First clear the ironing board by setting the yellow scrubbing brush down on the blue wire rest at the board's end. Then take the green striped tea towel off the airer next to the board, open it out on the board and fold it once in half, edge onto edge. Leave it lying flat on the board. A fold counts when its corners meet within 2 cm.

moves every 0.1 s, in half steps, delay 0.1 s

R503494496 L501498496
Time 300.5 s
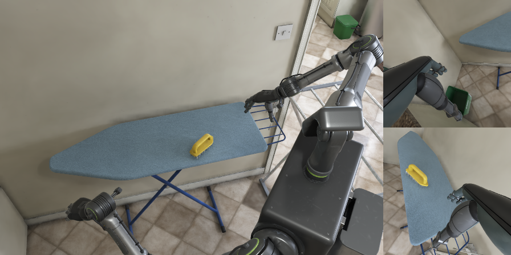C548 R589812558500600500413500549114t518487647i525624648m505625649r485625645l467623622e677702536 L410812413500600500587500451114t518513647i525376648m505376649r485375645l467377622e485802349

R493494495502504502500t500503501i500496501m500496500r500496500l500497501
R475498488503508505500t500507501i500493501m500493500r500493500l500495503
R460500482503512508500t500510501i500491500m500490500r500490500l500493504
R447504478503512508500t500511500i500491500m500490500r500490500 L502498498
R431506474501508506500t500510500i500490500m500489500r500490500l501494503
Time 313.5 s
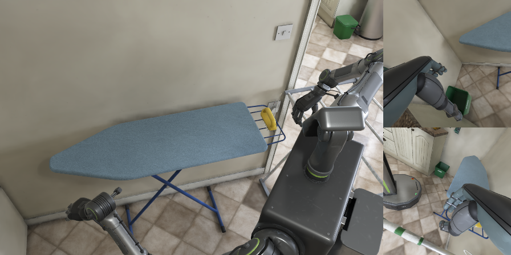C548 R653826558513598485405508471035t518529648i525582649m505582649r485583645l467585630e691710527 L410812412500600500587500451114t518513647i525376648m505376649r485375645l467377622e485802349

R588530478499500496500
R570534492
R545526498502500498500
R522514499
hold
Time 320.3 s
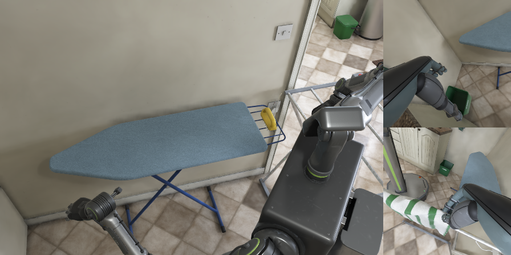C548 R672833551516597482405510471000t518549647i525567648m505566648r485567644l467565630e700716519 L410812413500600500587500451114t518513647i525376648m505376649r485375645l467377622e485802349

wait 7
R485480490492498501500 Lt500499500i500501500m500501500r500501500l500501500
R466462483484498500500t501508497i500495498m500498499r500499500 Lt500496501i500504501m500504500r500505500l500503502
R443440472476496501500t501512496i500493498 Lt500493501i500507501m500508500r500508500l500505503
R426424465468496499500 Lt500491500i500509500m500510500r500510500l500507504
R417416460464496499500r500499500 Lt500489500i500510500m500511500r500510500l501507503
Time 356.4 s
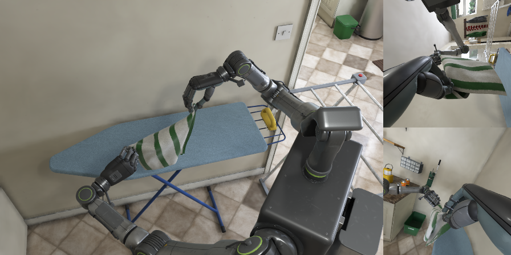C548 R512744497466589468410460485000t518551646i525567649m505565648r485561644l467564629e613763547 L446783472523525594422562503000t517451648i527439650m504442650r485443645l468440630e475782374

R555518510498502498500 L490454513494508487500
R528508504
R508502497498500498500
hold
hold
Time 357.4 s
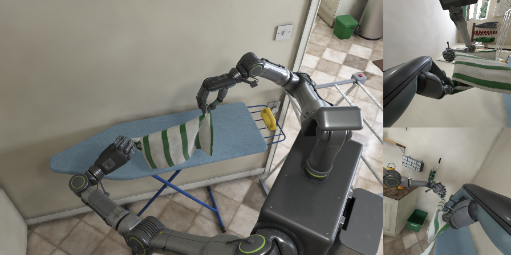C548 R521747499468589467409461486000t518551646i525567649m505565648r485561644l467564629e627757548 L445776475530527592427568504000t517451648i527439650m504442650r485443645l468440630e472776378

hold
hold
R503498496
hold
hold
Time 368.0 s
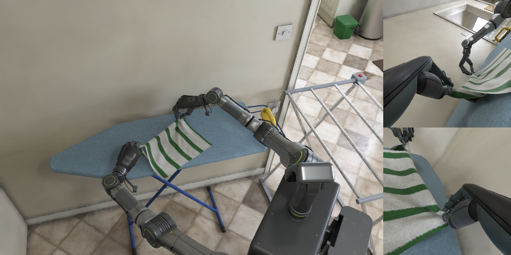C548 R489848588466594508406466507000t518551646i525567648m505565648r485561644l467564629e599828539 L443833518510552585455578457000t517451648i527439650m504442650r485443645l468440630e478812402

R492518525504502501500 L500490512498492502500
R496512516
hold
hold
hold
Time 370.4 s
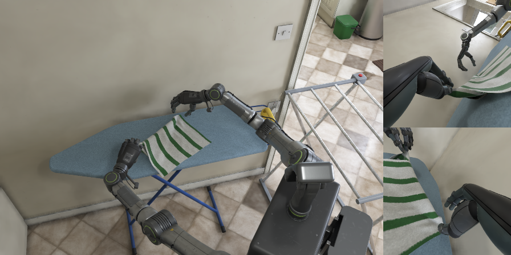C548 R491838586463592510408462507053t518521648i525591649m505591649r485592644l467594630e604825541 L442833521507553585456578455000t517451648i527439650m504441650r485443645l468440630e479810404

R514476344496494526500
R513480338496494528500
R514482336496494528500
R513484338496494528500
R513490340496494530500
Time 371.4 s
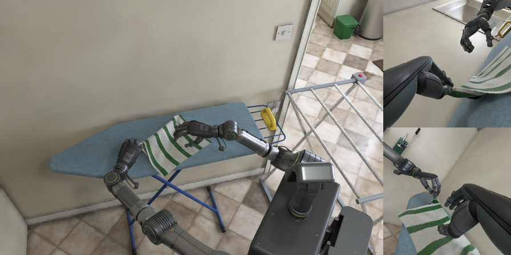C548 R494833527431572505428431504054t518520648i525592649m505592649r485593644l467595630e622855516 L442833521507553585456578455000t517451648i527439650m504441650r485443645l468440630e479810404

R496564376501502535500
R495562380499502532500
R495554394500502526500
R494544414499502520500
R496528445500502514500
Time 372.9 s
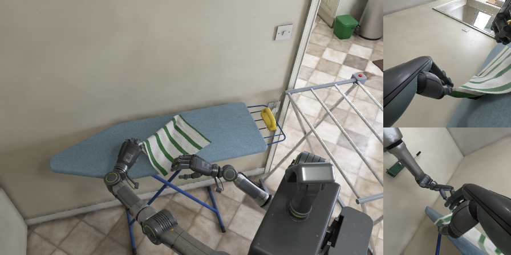C548 R489853497413549507452413504054t518520648i525592649m505592649r485593644l467595630e620879460 L442833521507553585456577455000t517451648i527439650m504441650r485443645l468440630e479810404

R457542516
R451526517500500502500
R449512517
R450502513
R454494512502500500500
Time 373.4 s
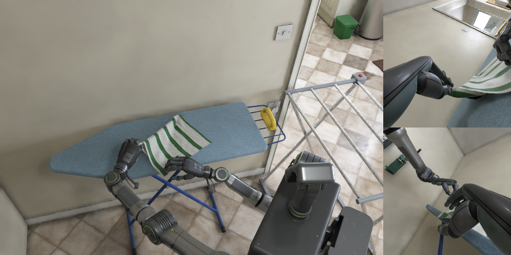C548 R479860501412547507453412504054t518520648i525592649m505592649r485593644l467595630e612878463 L442833521506553585456577455000t517451648i527439650m504441650r485443645l468440630e479810404

R463492507
R473490504
R484492500500500502500
hold
hold
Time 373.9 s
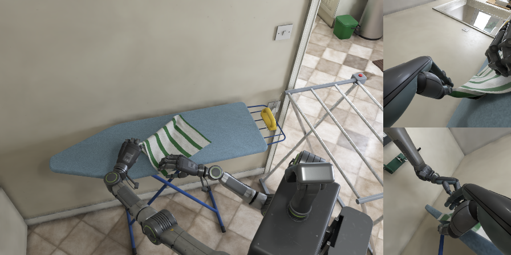C548 R473859502412547507453412504054t518520648i525592649m505592649r485593644l467595630e607878465 L442833521507553585456577455000t517451648i527439650m504441650r485443645l468440630e479810404

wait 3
Rt500504500i500498500m500499500r500499500l500499500
Rt500507500i500495500m500495500r500496500l500495500
Ri500495500
Rt500505500i500495500m500495500r500496500l500495500
Rt500505500i500495500m500495500r500496500l500495500
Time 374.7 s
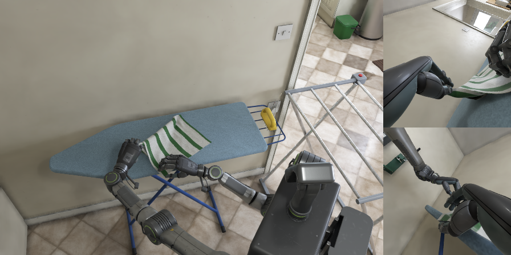C548 R473859502412547507454412504044t518526648i525588649m505588649r485589644l467591630e606878465 L442833521507553585456577455000t517451648i527439650m504441650r485443645l468440630e479810404

Ri500495500m500495500r500496500l500495500
Rt500505500i500495500m500495500r500496500l500495500
Rt500505500i500495500m500495500r500496500l500495500
Rt500505500i500495500m500495500r500496500l500495500
Rt500505500i500495500m500495500r500496500l500495500
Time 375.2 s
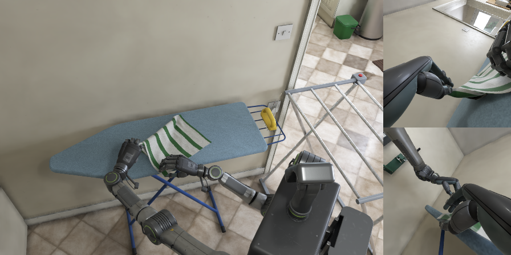C548 R473859502412547507454412504030t518533648i525580649m505580649r485583644l468583630e606878465 L442833521507553585456577455000t517451648i527439650m504441650r485443645l468440630e479810404

Rt500505500i500495500m500495500r500496500l500495500
Rt500505500i500495500m500495500r500496500l500495500
Rt499505500i500495500m500495500r500496500l500495500
Rt499505500i500494500m500495500r500496500l500495500
Rt500505500i500494500m500495500r500496500l500495500
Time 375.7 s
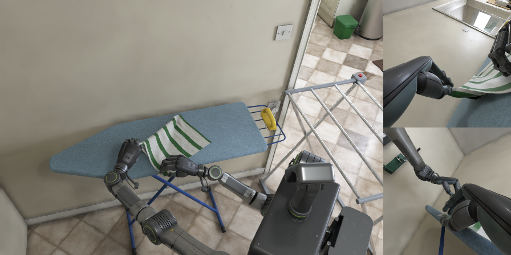C548 R473859502412547507454412504014t518540648i525572649m505572649r485577644l468575630e606878465 L442833521507553585456577455000t517451648i527439650m504441650r485443645l468440630e479810404

Rt500505500i500494500m500495500r500496500l500495500
Rt500506500i500494500m500495500r500496500l500495500
Rt500506500i500494500m500495500r500496500l500495500
Rt500506499i500494499m500494499r500496500l500495500
Rt500507499i500493498m500493499r500496500l500495500
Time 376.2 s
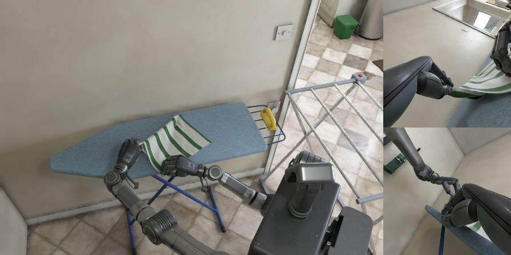C548 R473859502412547507454411504000t518548649i525564650m505566650r485571644l467567630e606878465 L442833521507553585456577455000t517451648i527439650m504441650r485443645l468440630e479810404

Ri500495499m500498499r500496500l500494500
Rt501509497i499493498m500497498r500493500
Rt501511496i499492497m500496497r500491500
Rt501512496i499491497m500495498
Rt502513496
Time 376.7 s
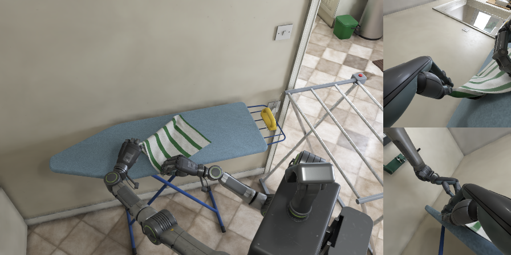C548 R473859502412546507454411504000t517549649i525562650m504565650r485562645l467560630e606878465 L442833521507553585456578455000t517451648i527439650m504441650r485443645l468440630e479810404

Rt502514495i499491497m501495498
Rt502515495i499490497
Rt502516495m501495498
Rt502517494i498489496
Rt502519493i498489496m500494497r501496498
Rt503520493i498488496
hold
R504492501 L503490494
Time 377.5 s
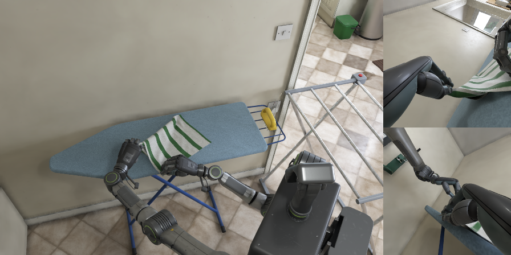C548 R473858502412546507454411503000t516549649i525562650m504564649r485561645l468559630e606878465 L442833521507553585456577455000t517451648i527439650m504441650r485443645l468440630e479810404

R510474503498502498500r500497499 L503482492
R515448506 L503470492
R521424509500504498500 L503460490
R526406518500506498500r500499500 L501450490502500498500
R531398527 L497442492503502496500
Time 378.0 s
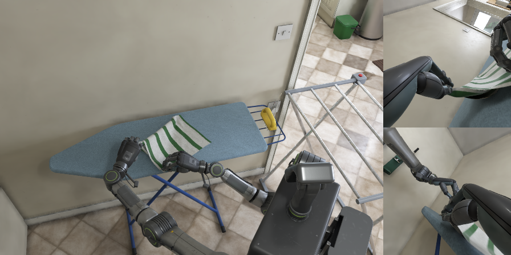C548 R475851504412548508453412504000t516550649i525562650m504563649r485558644l468559630e607877468 L442829520507553584456577455000t517451648i527439650m504441650r485443645l468440630e479812403

R534392541500508500500 L495434495505502493500
R537390554502510500500r500499500 L490424501506502489500
R539388564502512500500 L490418503506500487500
R541386569502514500500 L490416503506500487500
R542386571500514500500r500499499 L488416502506498487500
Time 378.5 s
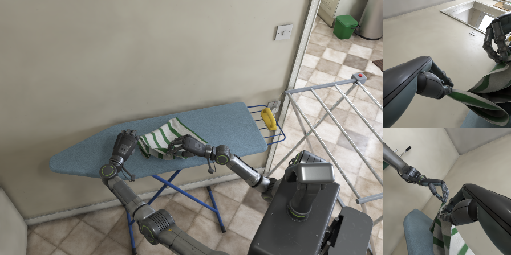C548 R482830514413548513452412507000t516550649i525562650m504563649r485556644l468559630e610873484 L440815521511550586460581457000t517451648i527439650m504441650r485443645l468440630e477808403

R542386571500514500500 L488416502506498487500
R542386571500516498500 L488414502506498487500
R542386571500516498500 L488414502506498487500
R542386571500516498500 L488414502506498485500
R542386573500516500500 L488416502506496485500
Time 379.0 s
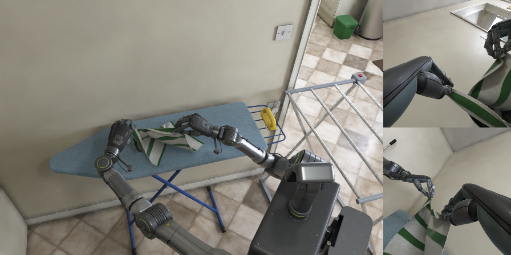C548 R491808529416550521452413512000t516550649i525562650m504563649r485555643l468559630e615859512 L437799523514546588468586460000t517451648i527439650m504441650r485443645l468440630e474799404

R544390575500516500500 L489416505506496487500
R545396577500516500500 L491418505506494487500
R547400578502516500500 L491418507506492489500
R549406582502516500500 L491422507506490489500
R551406582502516500500 L491420509506490489500
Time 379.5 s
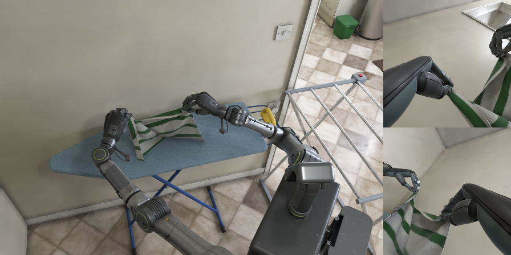C548 R499787546419550529453413517000t516550649i525563650m504563649r485555643l468559630e625834536 L434783525515541590478590462000t517451648i527439650m504441650r485443645l468440630e473791406

R551408582500514500500 L491422509506490489500
R553408582500514500500 L493422509506490489500
R552410584500514500500 L493422509506490489500
R553410582502516500500 L493424509506490489500
R551410582502516498500 L493422509506488489500
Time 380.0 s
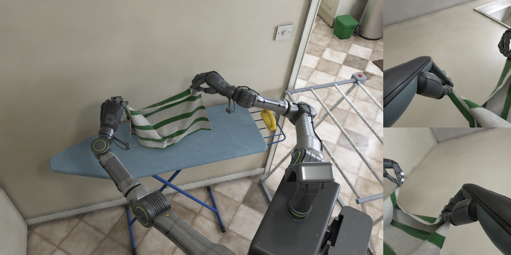C548 R509770563422550537454414521000t516550649i525563650m504563649r485555643l468559630e640803548 L431767529513537592488593464000t517451648i527439650m504441650r485443645l468440630e472785408

R546416573502514498500 L493430507503488490500
R539428562500512500500 L495440505503490490500
R530448545 L498456502
R519468525 L500474498503496496500
hold
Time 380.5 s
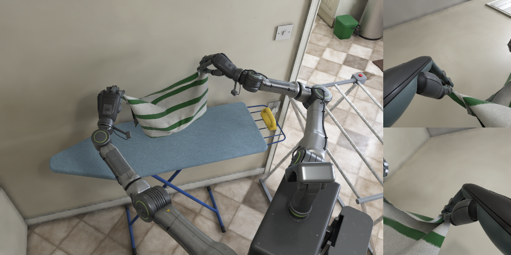C548 R517756577425551543456414525000t516550649i525563650m504563649r485555643l468559630e651777550 L429755531509534593496594466000t517451648i527439650m504441650r485443645l468440630e473778409

R506494501502502500500
hold
hold
hold
hold
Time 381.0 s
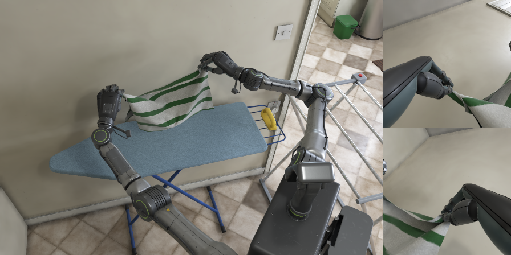C548 R518755578426550544456414525000t516550649i525563650m504563649r485555643l468559630e652775550 L429755531509534594496594466000t517451648i527439650m504441650r485443645l468440630e473777410

hold
R505498495
L503500492
R505498495
hold
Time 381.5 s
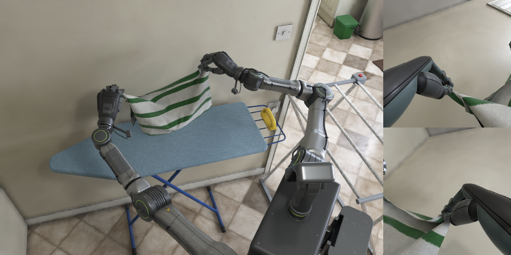C548 R518755578426550544456414525000t516550649i525563650m504563649r485555643l468559630e652775550 L429755531509534594496594466000t517451648i527439650m504441650r485443645l468440630e473777410

L505496491
hold
hold
hold
hold
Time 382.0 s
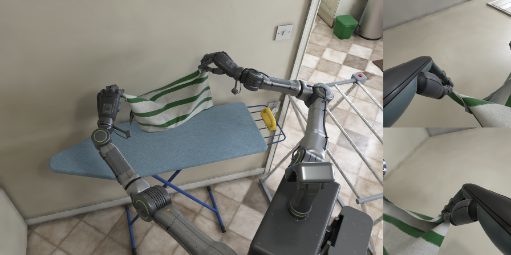C548 R518755578426550544456414525000t516550649i525563650m504563649r485555643l468559630e652775550 L429755531509534594496594466000t517451648i527439650m504441650r485443645l468440630e473777410

hold
hold
hold
hold
hold
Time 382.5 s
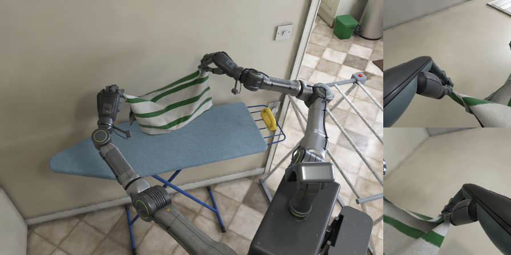C548 R518755578426550544456414525000t516550649i525563650m504563649r485555643l468559630e652775550 L429755531509534594496594466000t517451648i527439650m504441650r485443645l468440630e473777410

hold
hold
hold
hold
hold
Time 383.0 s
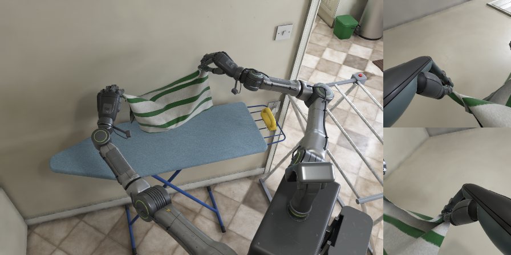C548 R518755578426550544456414525000t516550649i525563650m504563649r485555643l468559630e652775550 L429755531509534594496594466000t517451648i527439650m504441650r485443645l468440630e473777410

hold
hold
hold
hold
hold
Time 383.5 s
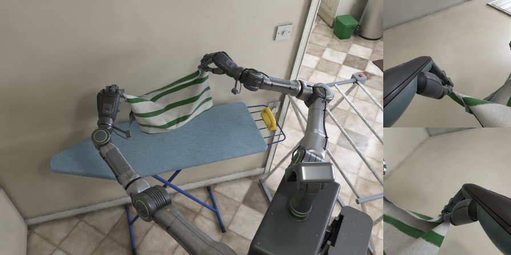C548 R518755578426550544456414525000t516550649i525563650m504563649r485555643l468559630e652775550 L429755531509534594496594466000t517451648i527439650m504441650r485443645l468440630e473777410

hold
hold
hold
hold
hold
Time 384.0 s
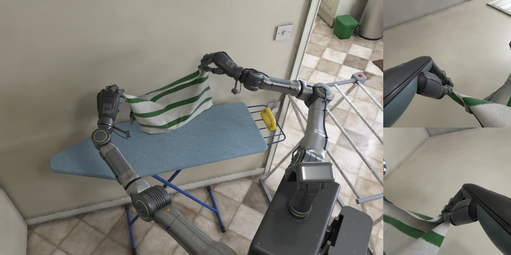C548 R518755578426550544456414525000t516550649i525563650m504563649r485555643l468559630e652775550 L429755531509534594496594466000t517451648i527439650m504441650r485443645l468440630e473777410

hold
hold
hold
hold
hold
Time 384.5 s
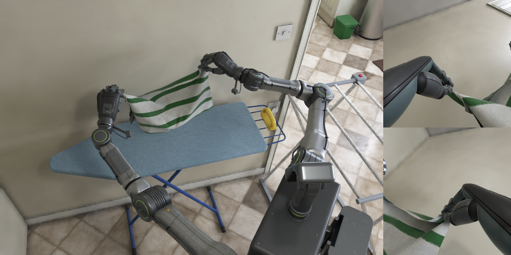C548 R518755578426550544456414525000t516550649i525563650m504563649r485555643l468559630e652775550 L429755531509534594496594466000t517451648i527439650m504441650r485443645l468440630e473777410

hold
hold
hold
hold
hold
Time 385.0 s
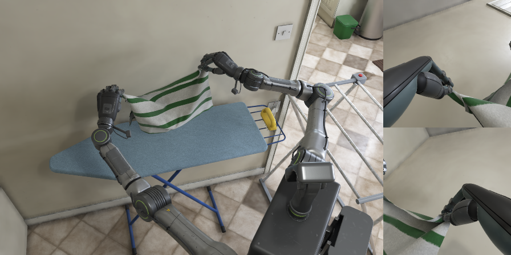C548 R518755578426550544456414525000t516550649i525563650m504563649r485555643l468559630e652775550 L429755531509534594496594466000t517451648i527439650m504441650r485443645l468440630e473777410

hold
hold
hold
hold
hold
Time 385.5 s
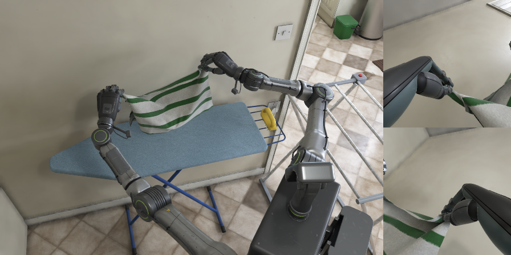C548 R518755578426550544456414525000t516550649i525563650m504563649r485555643l468559630e652775550 L429755531509534594496594466000t517451648i527439650m504441650r485443645l468440630e473777410

hold
hold
hold
hold
hold
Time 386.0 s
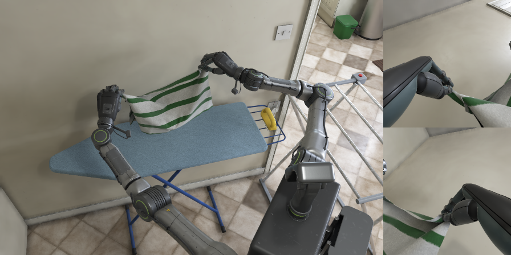C548 R518755578426550544456414525000t516550649i525563650m504563649r485555643l468559630e652775550 L429755531509534594496594466000t517451648i527439650m504441650r485443645l468440630e473777410

hold
hold
hold
hold
hold
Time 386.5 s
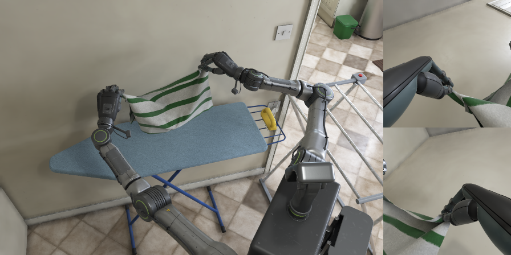C548 R518755578426550544456414525000t516550649i525563650m504563649r485555643l468559630e652775550 L429755531509534594496594466000t517451648i527439650m504441650r485443645l468440630e473777410

hold
hold
hold
hold
hold
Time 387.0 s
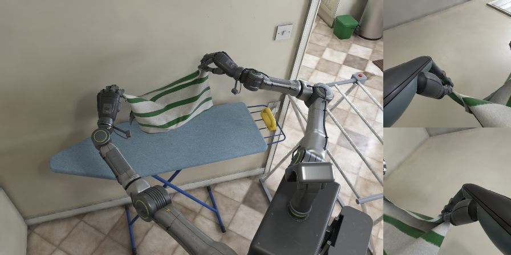C548 R518755578426550544456414525000t516550649i525563650m504563649r485555643l468559630e652775550 L429755531509534594496594466000t517451648i527439650m504441650r485443645l468440630e473777410

hold
hold
hold
hold
hold
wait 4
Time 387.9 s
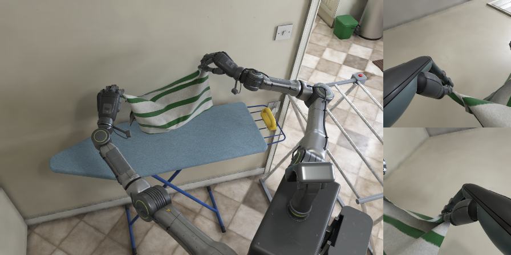C548 R518755578426550544456414525000t516550649i525563650m504563649r485555643l468559630e652775550 L429755531509534594496594466000t517451648i527439650m504441650r485443645l468440630e473777410

R505492497 L505492493
R505480497e494494501 L505480493e501476504
R503462496e493478503 L505460493e501460504
R503442494e492462503 L505442491e502442502
R505434495e492452503 L505432491e501432504
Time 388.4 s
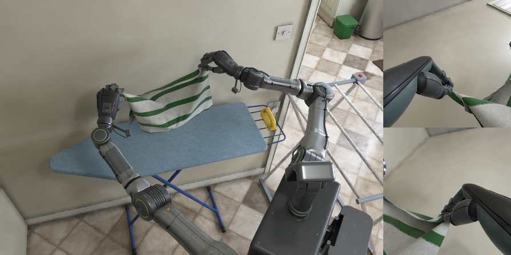C548 R518753578426550544456414525000t516550649i525563650m504563649r485555643l468559630e653773550 L429753532509534594497594466000t517451648i527439650m504441650r485443645l468440630e473775410

R505438495e493456503 L505440491e501436504
R505446497e494462501 L505448493e502440502
R503450496e493466503 L505450493e503442505
R503448496e493464503 L505446495e502440502
R503450496e493466503 L505450493e503444505
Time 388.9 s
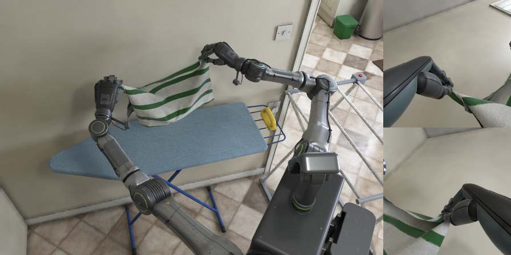C548 R518741578426550544456414525000t516550649i525563650m504563649r485555643l468559630e652762550 L429741531509534594497594466000t517451648i527439650m504441650r485443645l468440630e473765410

R505448495e494464501 L505448491e502442502
R505452495e494466501 L505452491e504446503
R503456496e494470501 L505456491e504448503
R503470496e494480501 L505468493e504458503
R503482496
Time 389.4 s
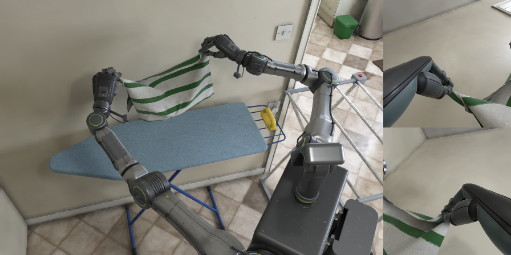C548 R518732578426550544456414525000t516550649i525563650m504563649r485555643l468559630e652752550 L429732531509534594496594466000t517451648i527439650m504441650r485443645l468440630e473755410

hold
hold
hold
hold
hold
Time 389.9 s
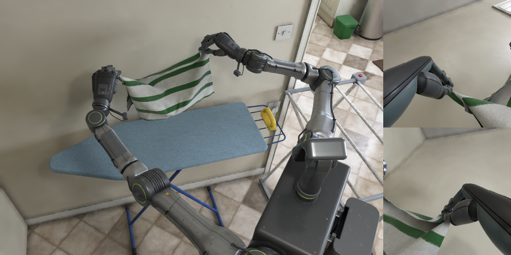C548 R518730578426550544456414525000t516550649i525563650m504563649r485555643l468559630e652750550 L429730532509534594496594466000t517451648i527439650m504441650r485443645l468440630e473752410

hold
hold
hold
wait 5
R511506508500498500500 L507506497499496496500
R519516521500496500500 L508516503497492493500
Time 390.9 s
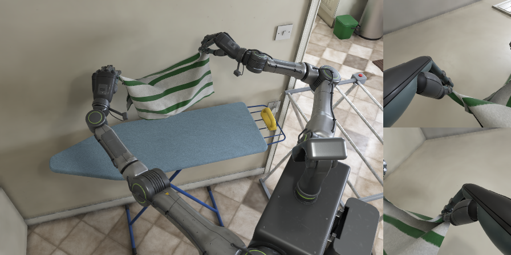C548 R518730578425550544456414525000t516550649i525563650m504563649r485555643l468559630e653750549 L429730532508534594497594466000t517451648i527439650m504441650r485443645l468440630e473752410

R529528539498494498500 L506528513495488489500
R535534552498492498500 L507534519496486487500
R540540560499490496500 L507540523496484485500
R543542563499490496500 L506544525496484483500
R543544563497490495500 L504544525494484483500
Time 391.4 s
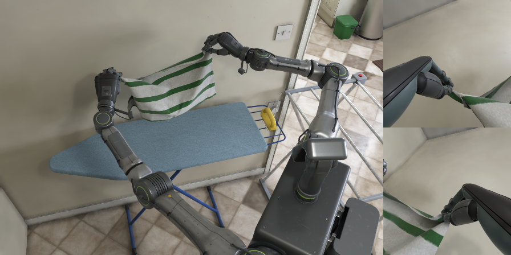C548 R523736588424552540454414523000t516550649i525563650m504563649r485555643l468559630e659744547 L429737536504536593507593463000t517451648i527439650m504441650r485443645l468440630e475758411

R544542561497488495500 L503542523494484483500
R536532546498490498500 L504534517
R528520528500490498500 L503522508497490492500
R522512515500492498500 L504510501
R519512509500492498500 L505506497499494496500
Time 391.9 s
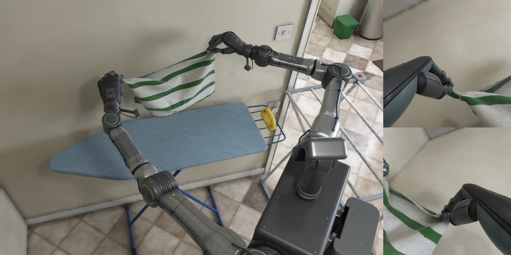C548 R528744598422554533450416520000t516550649i525562650m504563649r485555643l468559630e662743546 L428744541499539592519591462000t517451648i527439650m504441650r485443645l468440630e479761414

R517512507498492498500 L505504497
R517510507500492500500 L507506497499496496500
R519504509502492502500 L506506499
R519502509501492504500 L506506499498496498500e507494507
R519502507501494504500 L504506499498496498500
